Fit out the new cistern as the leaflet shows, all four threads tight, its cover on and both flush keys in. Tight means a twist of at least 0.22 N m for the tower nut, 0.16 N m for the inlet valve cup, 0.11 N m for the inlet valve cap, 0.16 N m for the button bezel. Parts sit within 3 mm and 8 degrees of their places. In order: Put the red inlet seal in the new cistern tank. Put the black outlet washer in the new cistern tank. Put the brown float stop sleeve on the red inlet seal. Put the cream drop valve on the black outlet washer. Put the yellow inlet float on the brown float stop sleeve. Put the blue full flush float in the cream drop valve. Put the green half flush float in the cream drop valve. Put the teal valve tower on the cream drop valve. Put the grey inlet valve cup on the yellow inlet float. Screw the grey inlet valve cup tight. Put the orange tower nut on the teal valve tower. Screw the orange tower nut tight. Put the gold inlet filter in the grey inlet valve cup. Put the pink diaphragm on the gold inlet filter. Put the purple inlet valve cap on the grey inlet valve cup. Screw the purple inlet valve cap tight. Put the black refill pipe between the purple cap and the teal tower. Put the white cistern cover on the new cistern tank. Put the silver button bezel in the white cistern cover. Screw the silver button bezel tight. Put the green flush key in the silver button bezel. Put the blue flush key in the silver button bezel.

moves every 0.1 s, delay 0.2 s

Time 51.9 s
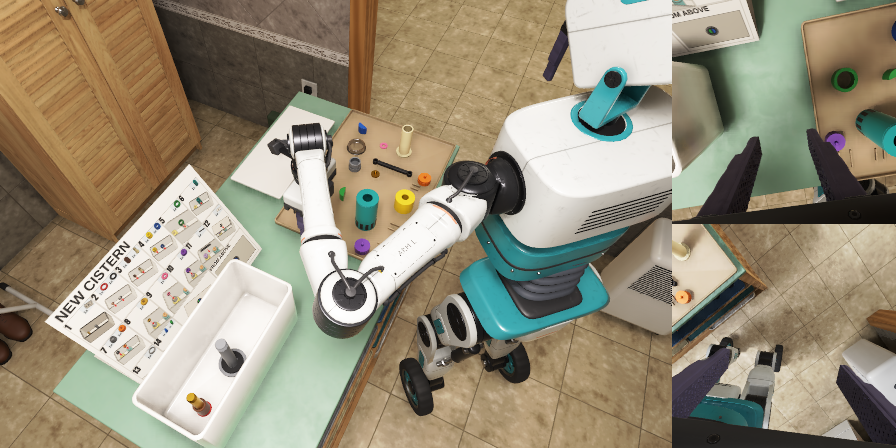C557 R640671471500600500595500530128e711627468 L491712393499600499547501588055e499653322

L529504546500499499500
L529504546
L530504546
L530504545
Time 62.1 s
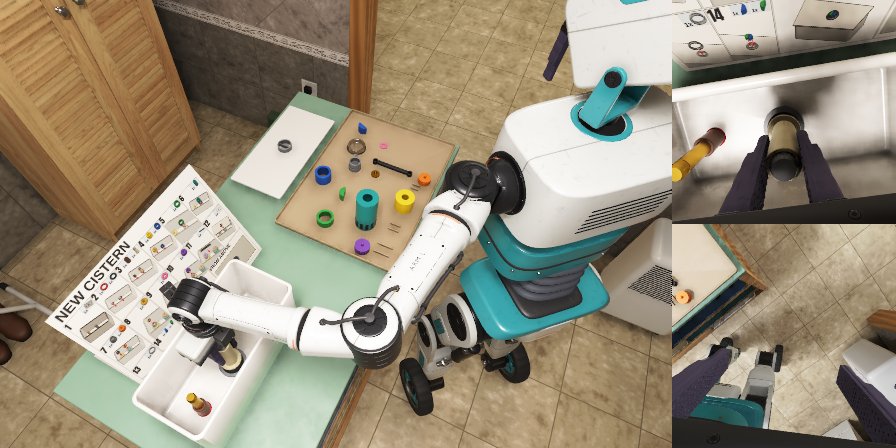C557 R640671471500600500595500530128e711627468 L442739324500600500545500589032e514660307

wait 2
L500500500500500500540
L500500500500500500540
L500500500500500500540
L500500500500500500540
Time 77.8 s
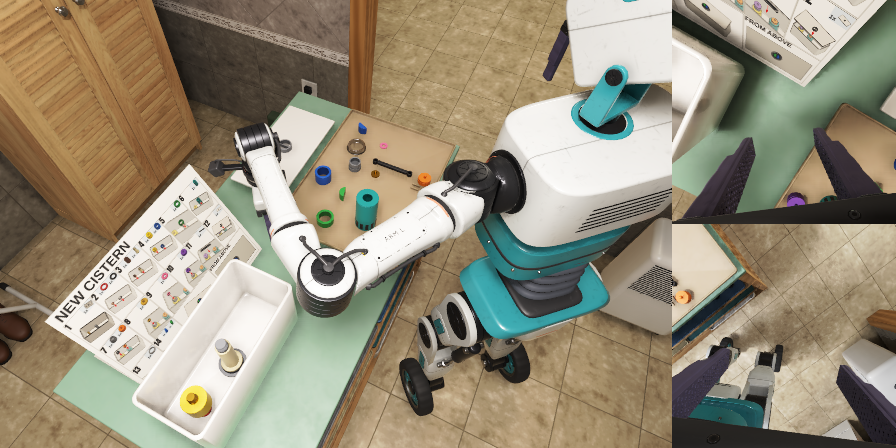C557 R640671471500600500595500530128e712627468 L467716396500600500482500598071e495653327

L518516548501505500500
L519516548501505500500
L518516548501505500500
L518516548500505500500
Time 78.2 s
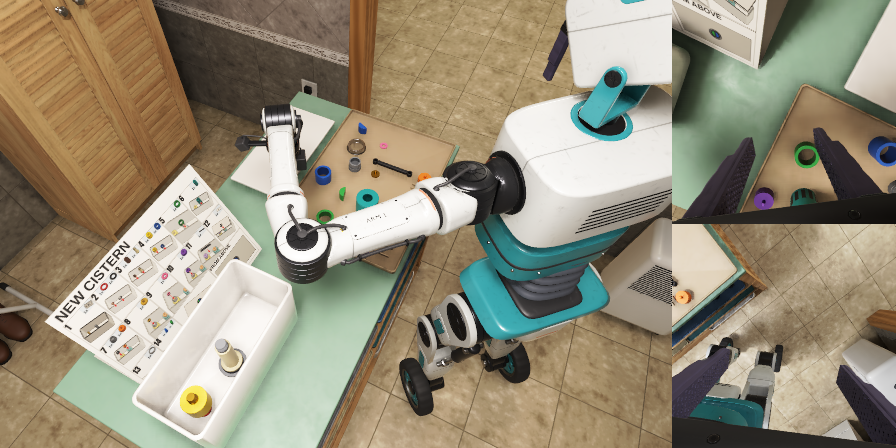C557 R640671471500600500595500530128e711627468 L475723418500600499489501599071e486656344

L518516548500504500500
L518515548501504500500
L519515547501505500500
L518516547501505500500
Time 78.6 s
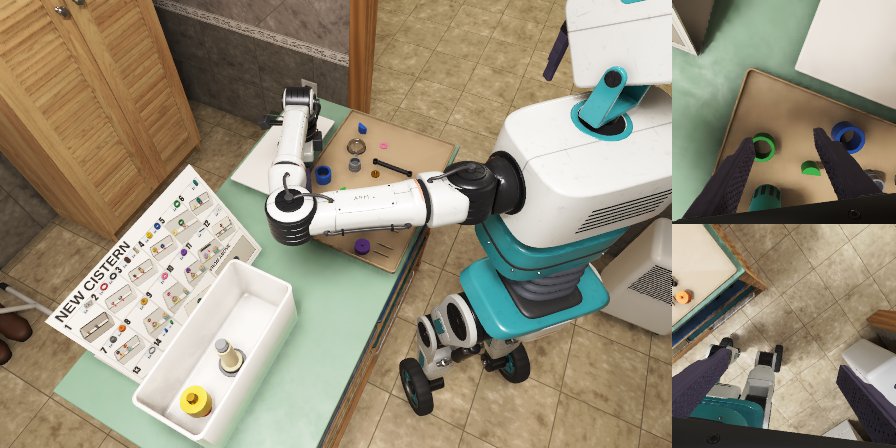C557 R640671471500600500595500530128e711627468 L483731439500600499496501600071e481661365

L516514542501504500500e503507541
L512511533501503501500
L508506521501502501500
L504503508
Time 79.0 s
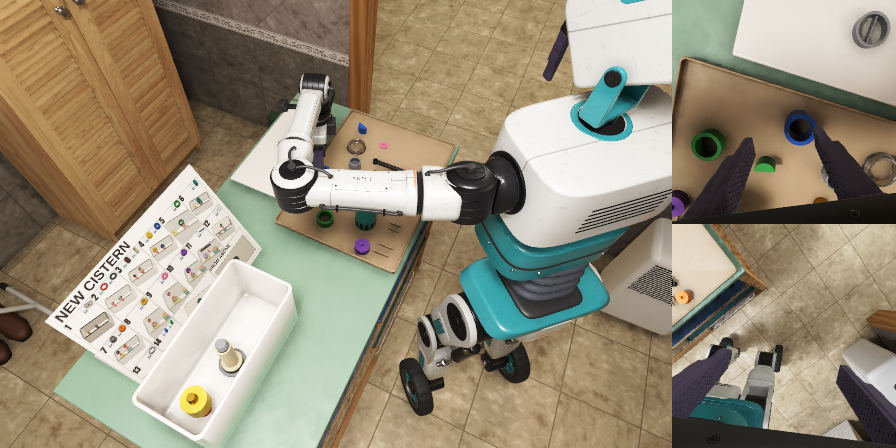C557 R640671471500600500595500530128e711627468 L490737458500600499502501600071e483665383

hold
hold
hold
L498512501
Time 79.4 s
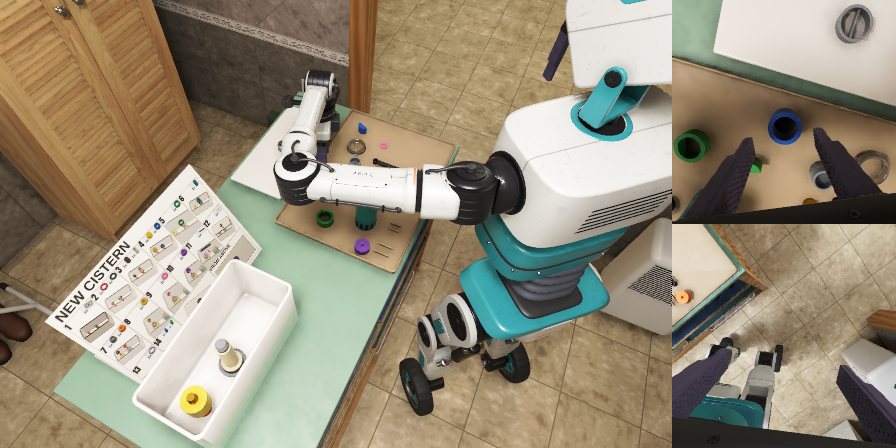C557 R640671471500600500595500530128e711627468 L491738460500600500503500600071e483665385

L497524502
L498528501
L499525500
L500520499
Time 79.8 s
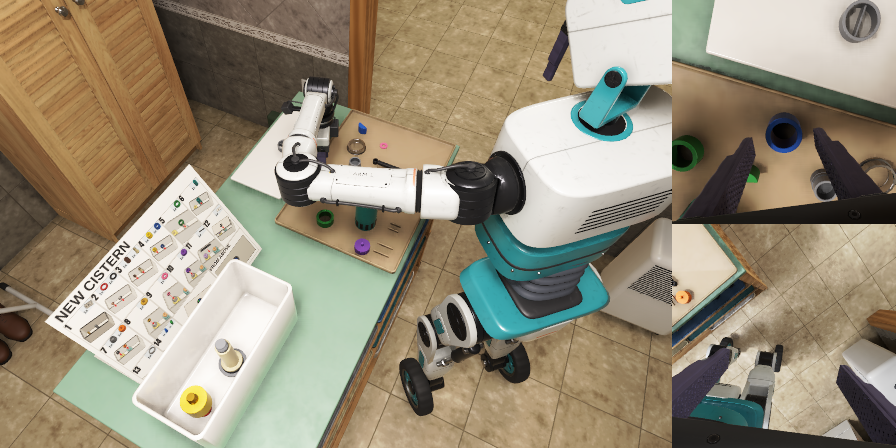C557 R640671471500600500595500530128e711627468 L490746460500600500503500600071e483668386

L500514500
L500507500
hold
hold
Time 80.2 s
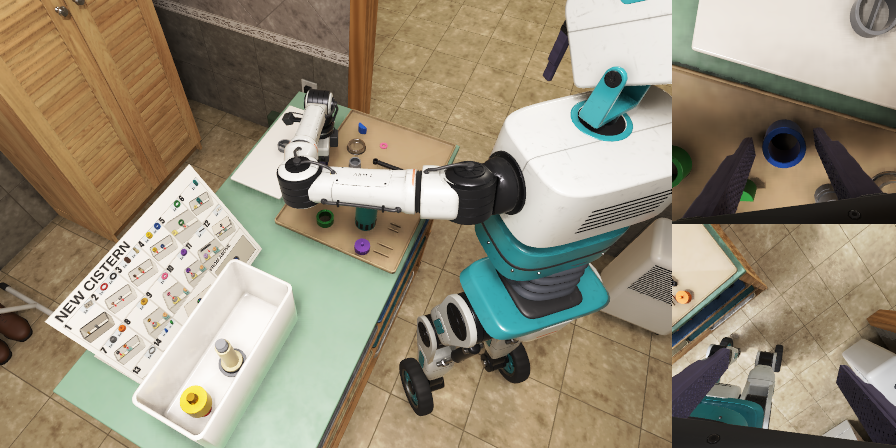C557 R640671471500600500595500530128e711627468 L490752460500600500503500600071e484670387

hold
L500500500500501500460
L500500500500501500460
L500500500500500500460
hold
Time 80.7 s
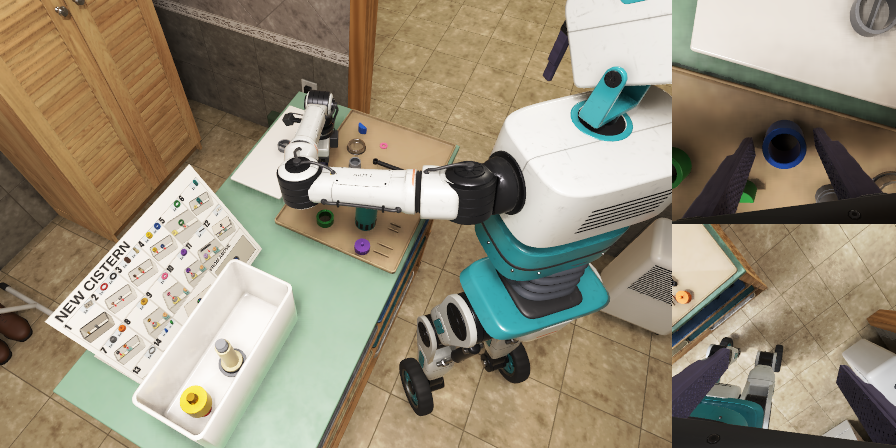C557 R640671471500600500595500530128e711627468 L490752460500600500504500600071e484670387

hold
L500500500500500500460
L500500500500500500490
L500500500500500500490
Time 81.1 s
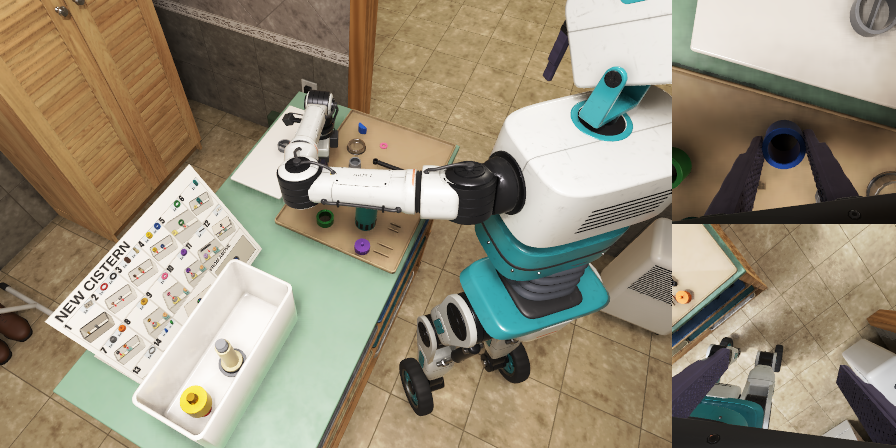C557 R640671471500600500595500530128e711627468 L490752460500600500504500600047e484670387

L500493499500500500490
L499482496
L495474485
L489472470
L486474459
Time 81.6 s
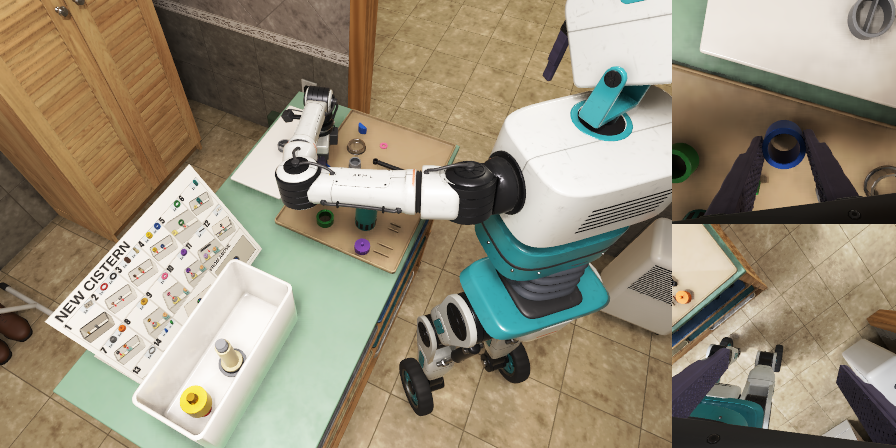C557 R640671471500600500595500530128e711627468 L489744455500600500504500600047e483668383

L484476454
L484478453
L484479453
L484480452
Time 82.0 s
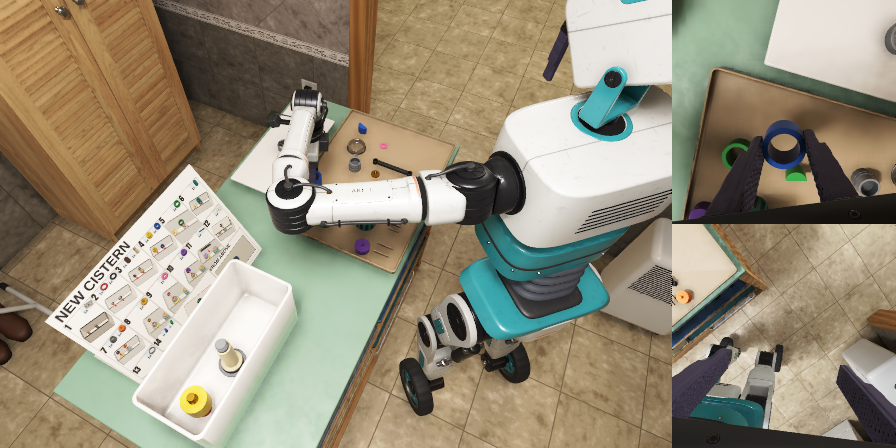C557 R640671471500600500595500530128e711627468 L481733435500600501504499600047e482661362

L484480453
L484479453
L483479453e516492460
L483479453e519495461
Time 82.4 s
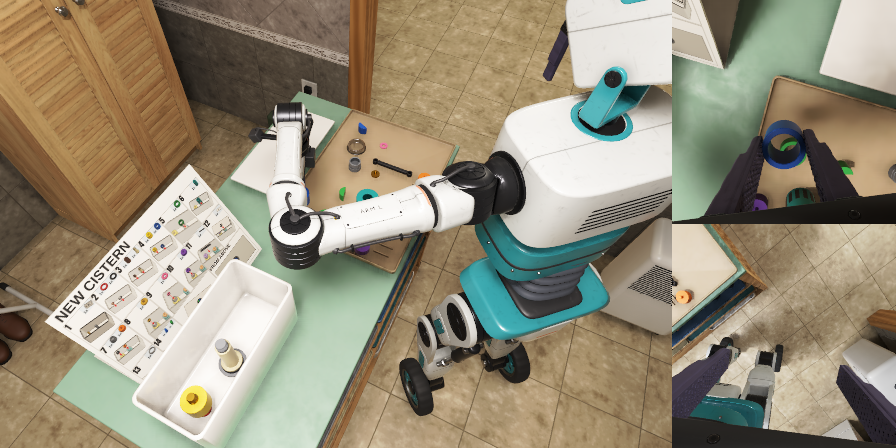C557 R640671471500600500595500530128e711627468 L475725416500600500504500600047e487655342

L484480452
L484479453
L484479453
L483480453
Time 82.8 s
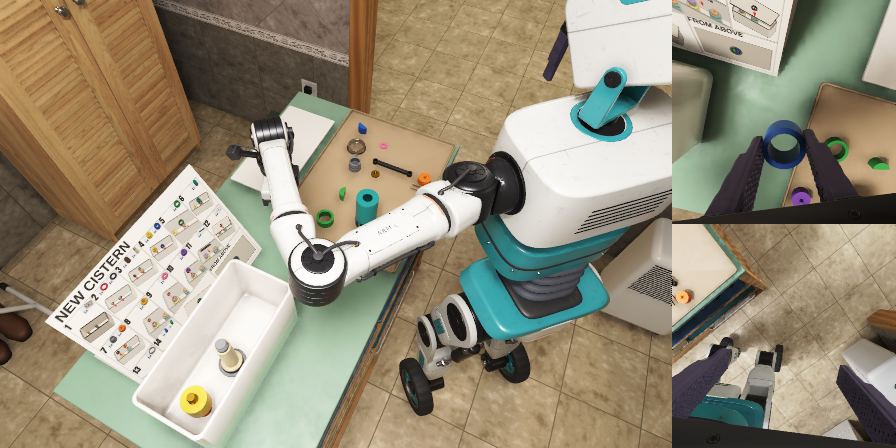C557 R640671471500600500595500530128e711627468 L468716395500600500504500600047e496652325

L483480453500500500500e520499478
L483483452e520502479
L483490450
L482495449
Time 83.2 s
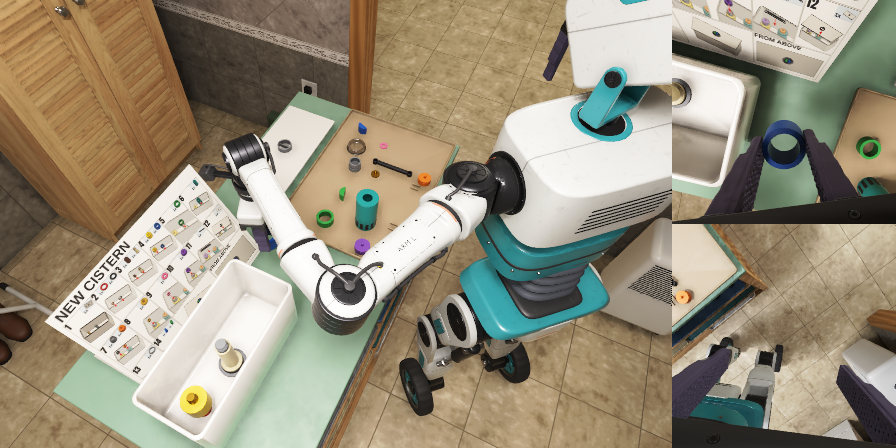C557 R640671471500600500595500530128e711627468 L461707373500600501504499600047e506651314

L482499449
L482501449e513502490
L482503449
L484504455
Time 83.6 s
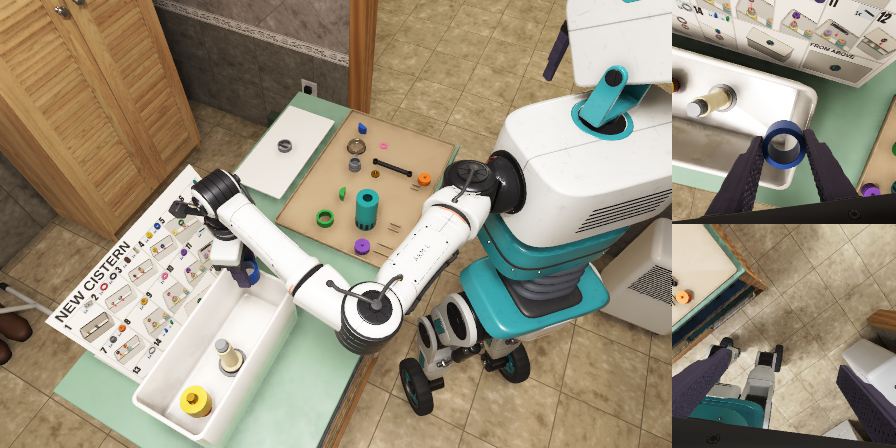C557 R640671471500600500595500530128e712627468 L453706350500600501504499600047e514651308

L488503465
L492502478
L496501491
L499500498
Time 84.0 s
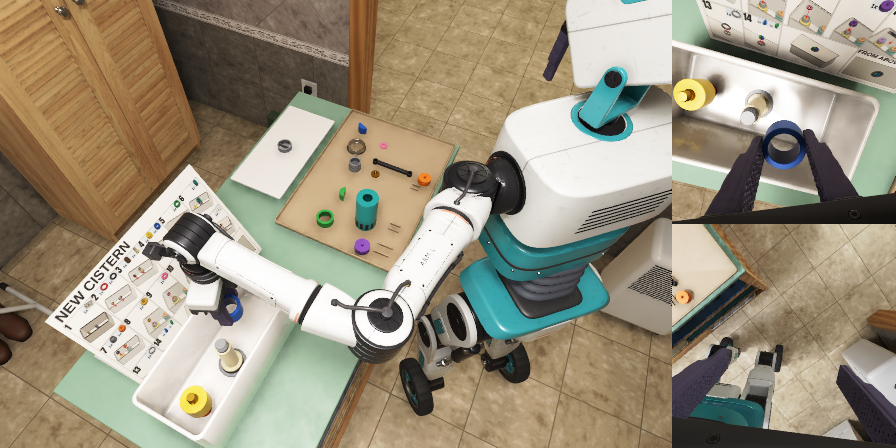C557 R640671471500600500595500530128e711627468 L447707334500600501504499600047e516650306

hold
hold
L494506490
L489514480
